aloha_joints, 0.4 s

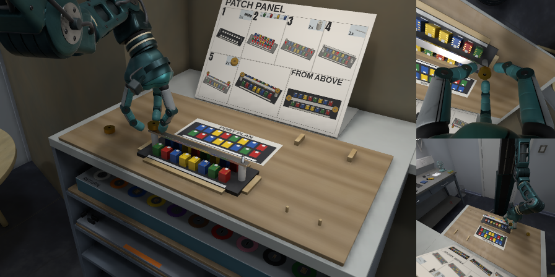R joints 4 35 56 -36 -107 -68, 530 -94 78, 1 1 -100, 52 85 1, 37, tips 0 -27 152, 23 13 152, -24 14 152. Torso joints 827. Base. Camera -178 -289 464, 86 9 -51, 10 -99 0
[0.074, 0.611, 0.969, -0.631, -1.873, -1.194, 0.25, 0.000, -0.027, 0.152, 0.023, 0.013, 0.152, -0.024, 0.014, 0.152, 0.827, 0.000, 0.000, 0.000]

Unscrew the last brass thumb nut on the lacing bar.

[0.098, 0.693, 0.818, -0.528, -1.975, -0.901, 0.25, 0.000, -0.027, 0.152, 0.023, 0.014, 0.152, -0.024, 0.014, 0.152, 0.827, 0.000, 0.000, 0.000]
